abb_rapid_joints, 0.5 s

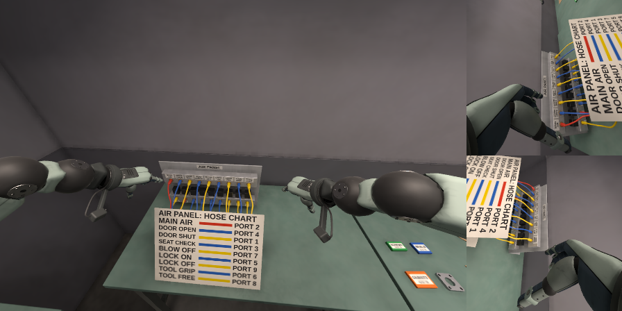R joints 145 47 60 130 53 6 -60, 468 -150 1214, 34 -21 -92, 68 73 8, 59, tips 12 -10 103, 13 87 104, 5 36 62, -8 34 55. L joints 158 80 51 121 64 -7 -97, 459 331 1217, 34 21 -92, -69 72 -9, 61, tips 12 10 103, 13 -89 104, 5 -37 62, -8 -34 55. Torso joints 845. Base. Camera 137 11 1595, 81 9 -57, 11 -99 0
T_ROB_R: MoveAbsJ [144.9,47.0,59.9,129.7,52.5,5.7,-60.3], vmax, fine, tool0;
T_ROB_R: g_MoveTo 59.1;
T_ROB_R: Set_thumb [12.1,-10.1,103.3];
T_ROB_R: Set_index [12.5,87.0,104.5];
T_ROB_R: Set_middle [4.8,36.2,62.0];
T_ROB_R: Set_ring [-8.2,33.9,55.5];
T_ROB_L: MoveAbsJ [158.0,80.0,50.9,121.1,63.9,-6.7,-97.4], vmax, fine, tool0;
T_ROB_L: g_MoveTo 60.7;
T_ROB_L: Set_thumb [12.3,10.3,103.3];
T_ROB_L: Set_index [12.5,-89.2,103.7];
T_ROB_L: Set_middle [5.2,-36.8,62.4];
T_ROB_L: Set_ring [-8.2,-33.7,55.2];
Set_torso [844.6];
Set_base [0.0,0.0,0.0];

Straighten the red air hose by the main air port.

T_ROB_R: MoveAbsJ [143.8,46.5,59.6,128.0,51.8,5.7,-61.4], vmax, fine, tool0;
T_ROB_R: g_MoveTo 58.8;
T_ROB_R: Set_thumb [12.7,-9.3,103.4];
T_ROB_R: Set_index [12.7,88.0,104.3];
T_ROB_R: Set_middle [5.2,36.4,61.2];
T_ROB_R: Set_ring [-7.9,34.0,54.9];
T_ROB_L: MoveAbsJ [156.6,78.7,50.3,119.7,62.2,-6.6,-97.8], vmax, fine, tool0;
T_ROB_L: g_MoveTo 60.9;
T_ROB_L: Set_thumb [12.2,10.6,103.5];
T_ROB_L: Set_index [12.6,-89.2,103.7];
T_ROB_L: Set_middle [5.2,-36.9,61.9];
T_ROB_L: Set_ring [-8.3,-33.7,55.3];
Set_base [-85.3,0.0,0.1];
